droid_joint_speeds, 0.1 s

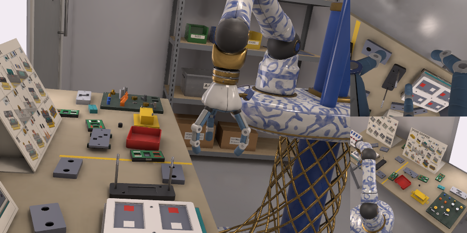R joints -36 53 28 73 -26 60 -20, 414 450 117, 0 0 -100, 4 100 0, 94, tips 0 -55 146, 48 27 147, -47 27 147. Torso joints 576. Base. Camera 703 1255 426, -22 -93 -29, -97 19 12

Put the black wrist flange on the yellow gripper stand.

[0.01, -0.02, 0.00, 0.03, 0.00, -0.01, 0.01, 0.34, 0.000, 0.000, 0.000, 0.000, 0.000, 0.000, 0.000, 0.000, 0.000, 0.000, 0.064, -0.007, 0.00]
